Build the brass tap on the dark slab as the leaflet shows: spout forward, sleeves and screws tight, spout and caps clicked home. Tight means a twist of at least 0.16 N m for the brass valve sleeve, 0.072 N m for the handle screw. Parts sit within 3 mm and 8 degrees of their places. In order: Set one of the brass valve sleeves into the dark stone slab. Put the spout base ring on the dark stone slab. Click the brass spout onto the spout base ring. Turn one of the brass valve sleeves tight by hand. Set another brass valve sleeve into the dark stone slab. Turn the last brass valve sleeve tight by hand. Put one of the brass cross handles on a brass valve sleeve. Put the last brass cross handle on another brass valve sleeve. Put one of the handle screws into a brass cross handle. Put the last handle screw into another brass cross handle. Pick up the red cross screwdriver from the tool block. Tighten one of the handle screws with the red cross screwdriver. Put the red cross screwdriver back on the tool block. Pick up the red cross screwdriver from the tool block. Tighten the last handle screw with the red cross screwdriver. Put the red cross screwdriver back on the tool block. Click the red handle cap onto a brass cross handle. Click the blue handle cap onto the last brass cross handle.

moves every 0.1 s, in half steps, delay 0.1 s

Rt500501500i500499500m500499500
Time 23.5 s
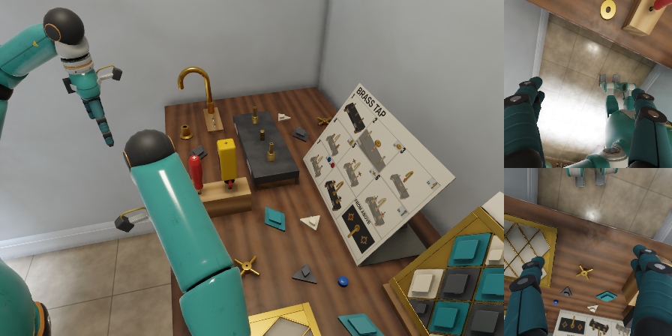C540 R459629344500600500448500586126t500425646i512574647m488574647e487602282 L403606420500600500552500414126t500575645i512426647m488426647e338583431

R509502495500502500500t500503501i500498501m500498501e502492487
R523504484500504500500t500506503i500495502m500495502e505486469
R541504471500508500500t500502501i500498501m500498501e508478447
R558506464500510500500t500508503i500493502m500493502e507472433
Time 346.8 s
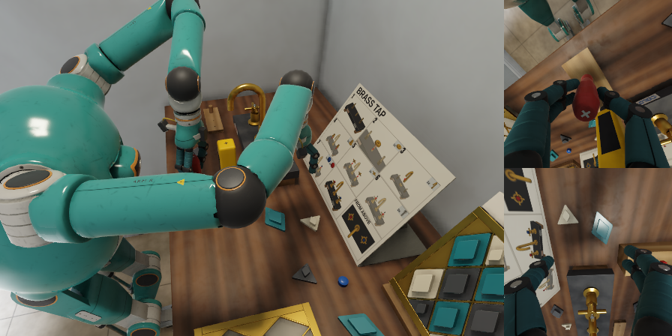C540 R520633403500600500402500478104t500439646i512560647m488560647e490585336 L459632407498600498540503592023t500520646i512480648m488480647e452554480

Lt500500499i500501499m500505500
Lm500505500
Lt500492498i500507498m500503499
Lt500481493i500514495m500510496
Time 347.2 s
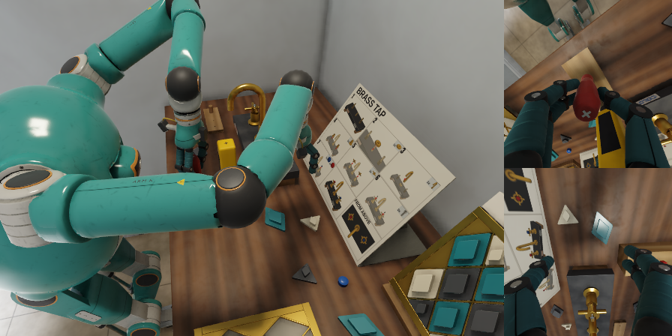C540 R520633403500600500402500478104t500439646i512560647m488560647e490585336 L460632407498600498540503592022t500521646i512481647m488483647e452554480

Lt500478491i500517494m500513494
L500494500i500517494m500514494
L502484499i500518493
L502470499t500480491
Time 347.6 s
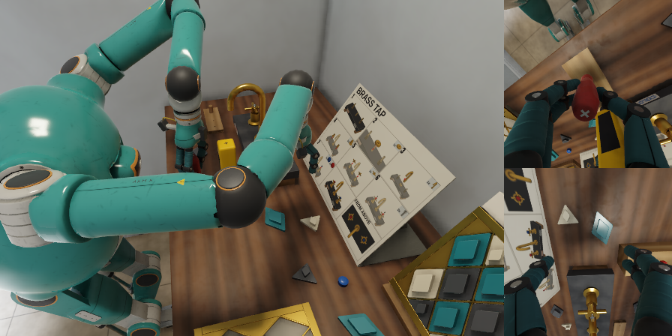C540 R520633403500600500402500478104t500439646i512560647m488560647e490585336 L460631407498600498540503592018t500518645i512481647m488483646e452553480

L501458497t500479491i500519493m500514494
L499450498t500478490i500520493m500515494
L497450499t500475488i500522492m500517493
L499450498t500474487i500523491m500519492
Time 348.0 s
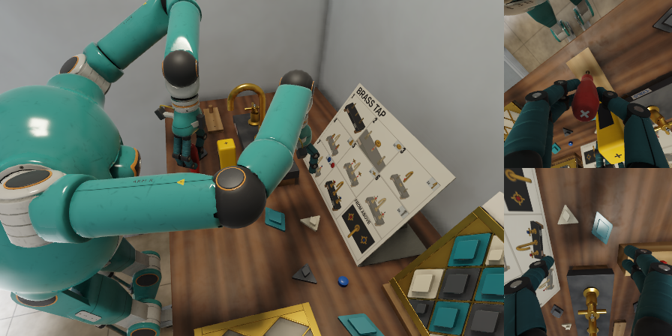C540 R520633403500600500402500478104t500439646i512560647m488560647e490585336 L459621407498600498540503592018t500518645i512481647m488483646e449549481

L500450500
L500454500i500523490
L502464499
L502476499
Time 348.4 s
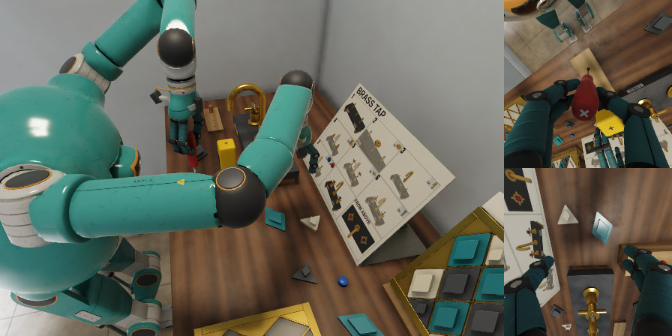C540 R520633403500600500402500478104t500439646i512560647m488560647e490585336 L460611407498600498540503592018t500517645i512481647m488484646e446546481

hold
hold
hold
L503494517502494499500
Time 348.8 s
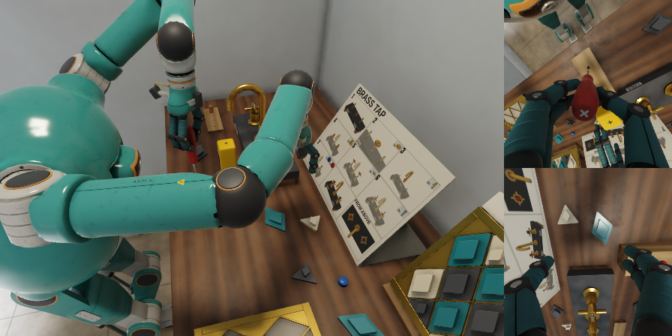C540 R520634403500600500402500478104t500439646i512560647m488560647e490585336 L460610407498600498540503592018t500517645i512481647m488484646e446545481

L508484533502488499500
L513476546501484497500
L521472555502480496500
L535468559503474498500e470490536
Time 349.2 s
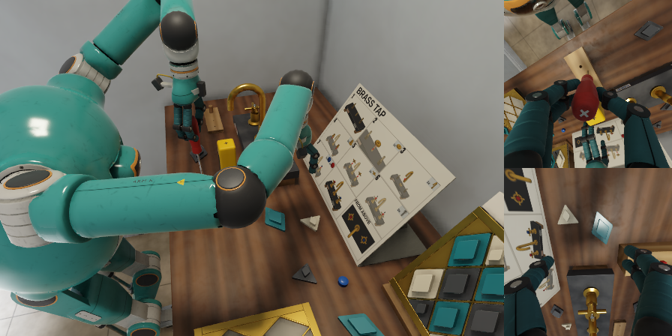C540 R520633403500600500402500478104t500439646i512560647m488560647e490585336 L463606416500600499529501596018t500517645i512481647m488484646e441544488

L544464555502470499500
L555462554500468500500
L561464552500468500500
L565470552500468500500
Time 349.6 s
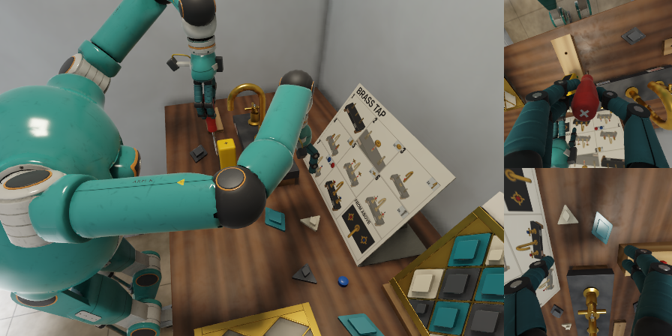C540 R520633403500600500402500478104t500439646i512560647m488560647e490585336 L474598428500600500505500600018t500517645i512481647m488484646e437543493

L568478548502468499500
L573490541502466499500
L577498531502466499500
L580500522500464500500
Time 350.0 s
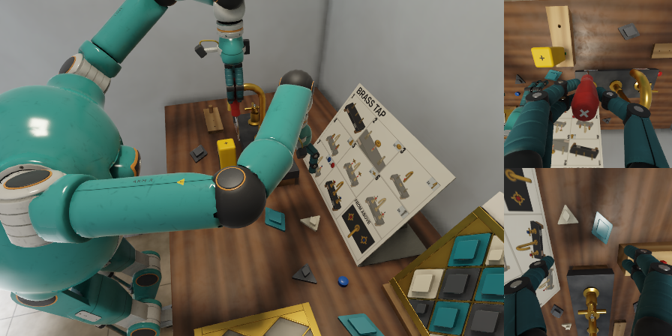C540 R520633403500600500402500478104t500439646i512560647m488560647e490585336 L490595437500600500480500598018t500517645i512481647m488484646e440545492

L579500516500464500500
L572500516502468499500
L559500514501472497500
L543512514501478497500
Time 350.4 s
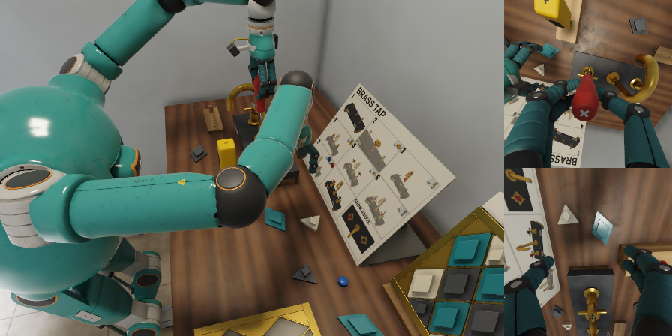C540 R520633403500600500402500478104t500439646i512560647m488560647e490585336 L506595441500600500456500590018t500517645i512481647m488484646e446548485

L529524511502486499500
L516518507
L505504501499498498500
hold
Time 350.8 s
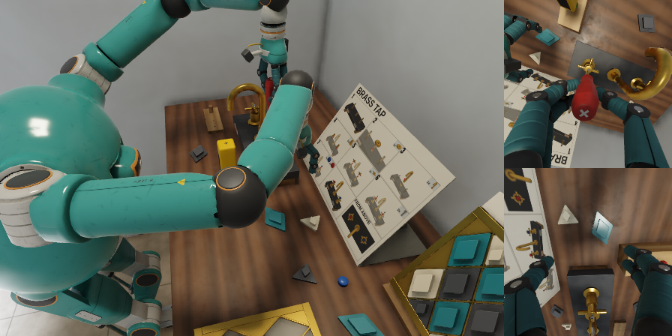C540 R520634403500600500402500478104t500439646i512560647m488560647e490585336 L510598443500600500451500587018t500517645i512481647m488484646e448550484

hold
hold
L498500501
L498502501
hold
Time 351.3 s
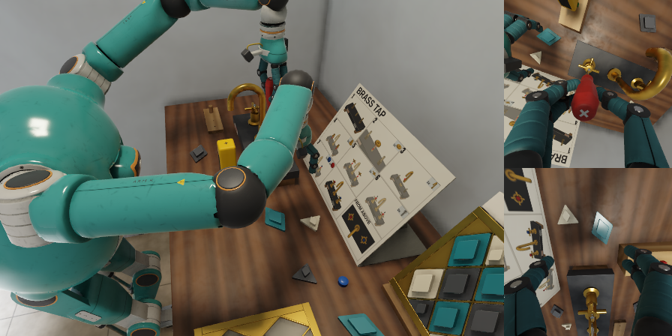C540 R520634403500600500402500478104t500439646i512560647m488560647e490585336 L510598443500600500450500587018t500517645i512481647m488484646e448550484

L498504501
L498504501
L499504503
L499504503
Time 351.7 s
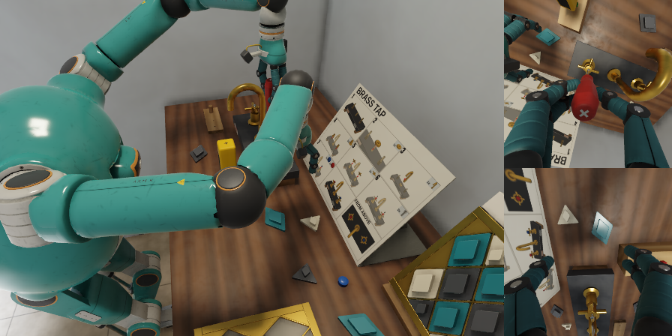C540 R520634403500600500402500478104t500439646i512560647m488560647e490585336 L509599443500600500451500587018t500517645i512481647m488484646e448550485

L498506501
L498506501
L500504500
L500504500
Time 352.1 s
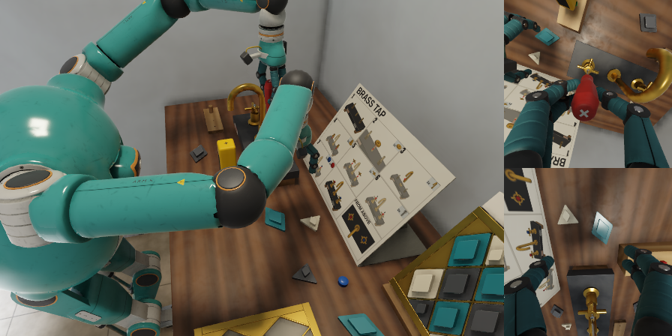C540 R520633403500600500402500478104t500439646i512560647m488560647e490585336 L509600443500600500450500587018t500517645i512481647m488484646e448550485

L498502501
L499500503
hold
hold
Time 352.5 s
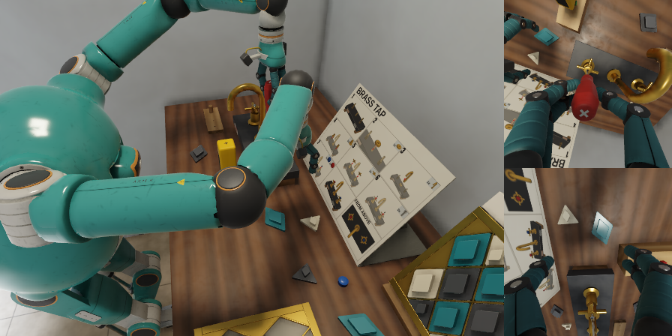C540 R520633403500600500402500478104t500439646i512560647m488560647e490585336 L509601444500600500450500587018t500517645i512481647m488484646e448551486

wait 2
L498500501
hold
L500502500
L501504497
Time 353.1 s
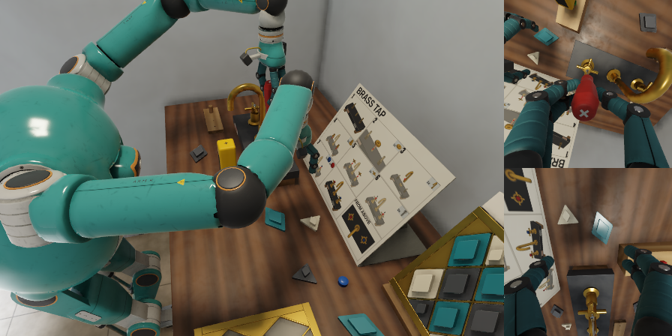C540 R520633403500600500402500478104t500439646i512560647m488560647e490585336 L509601444500600500451500587018t500517645i512481647m488484646e447551486

hold
L499502498
L499502498
L499504498
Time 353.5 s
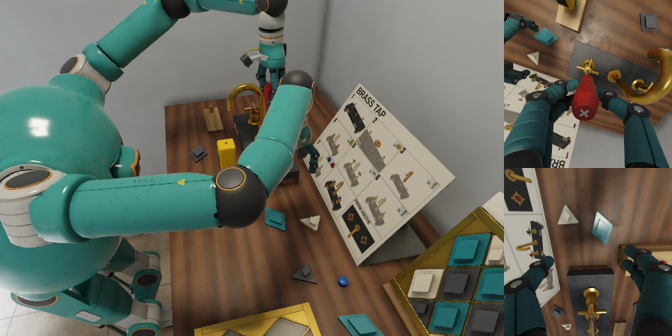C540 R520633403500600500402500478104t500439646i512560647m488560647e490585336 L509601443500600500451500587018t500517645i512481647m488484646e448551486

hold
L502504499t500475488i500524489m500519491
L503506501e500496496
hold
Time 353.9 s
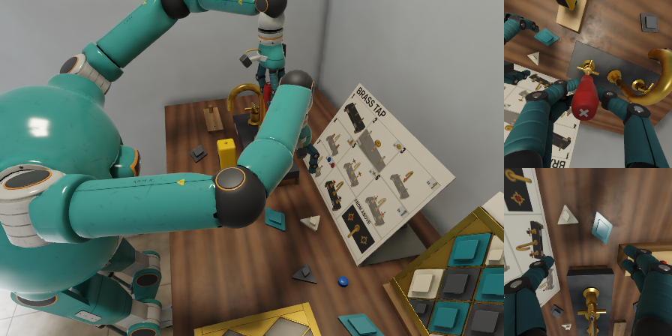C540 R520633403500600500402500478104t500439646i512560647m488560647e490586336 L509602443500600500451500587017t500517645i512482647m488484646e447550485

hold
hold
hold
hold
hold
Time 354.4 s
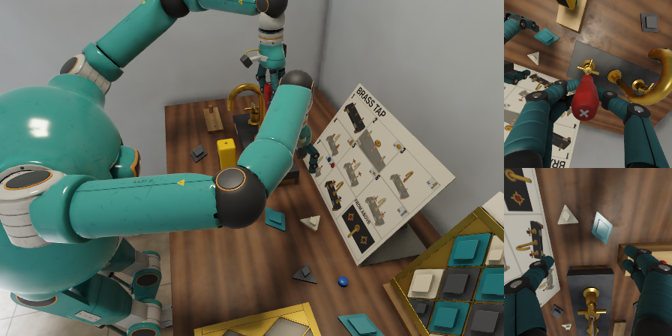C540 R520633403500600500402500478104t500439646i512560647m488560647e490586336 L509602443500600500450500587017t500517645i512482647m488484645e447550485

L501506502
L502506503
hold
L505506504
hold
L504508502
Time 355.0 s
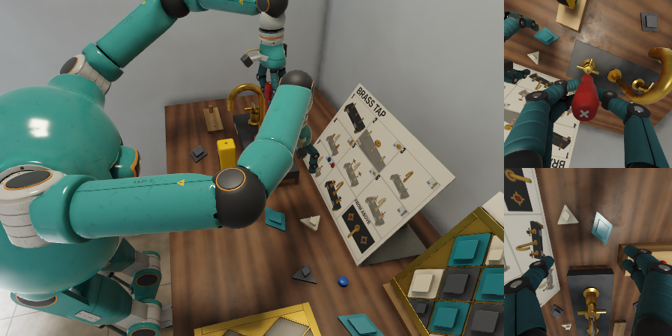C540 R520633403500600500402500478104t500439646i512560647m488560647e490586336 L509602443500600500450500587017t500517645i512482646m488484645e448550485

L502508503
L503508505
hold
L503508505
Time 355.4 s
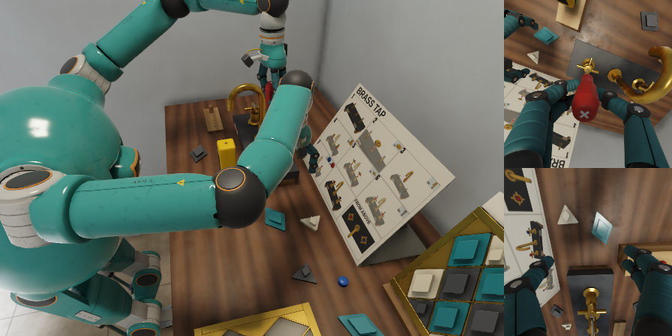C540 R520633403500600500402500478104t500439646i512560647m488560647e490586336 L510602444500600500451501587017t500517645i512482646m488484645e448550485

hold
hold
L502508503
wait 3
L501508502501522502500
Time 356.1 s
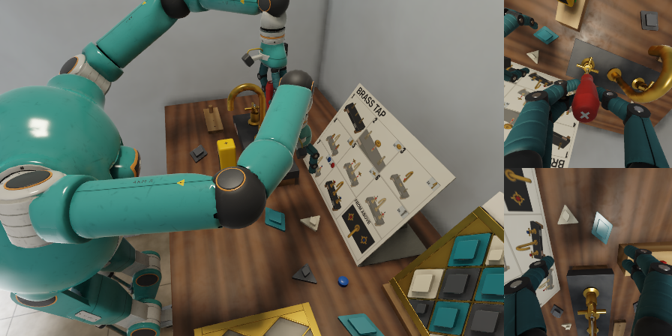C540 R520633403500600500402500478104t500439646i512560647m488560647e490586336 L510602444500600500451501587017t500517645i512482646m488484645e448550485

L501508502501548502500
L503508501500574500500
L504508502500596500500
L502508503502606499500
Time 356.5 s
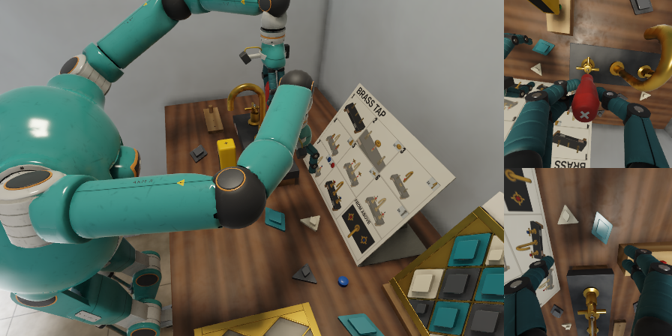C540 R520633403500600500402500478104t500439646i512560647m488560647e490586336 L510602444500600499490500600017t500517645i512482646m488484645e449553486

L501508502502606499500
L501508502500606500500
L503508501500606500500
L503508501500606500500e505512504
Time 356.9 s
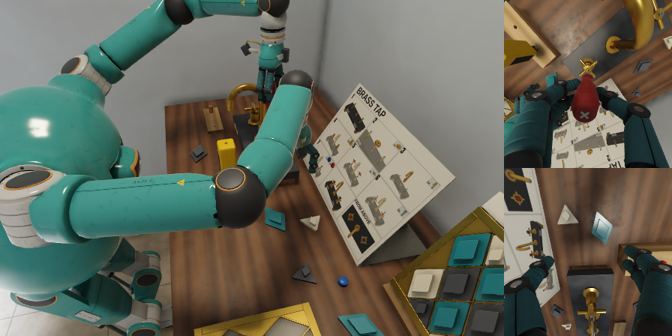C540 R520633403500600500402500478104t500439646i512560647m488560647e490586336 L510602444500600500564500577017t500517645i512482646m488484645e450556487

L502508499500608500500
L502508499500608500500
L500508500501606502500
L501508502501606502500
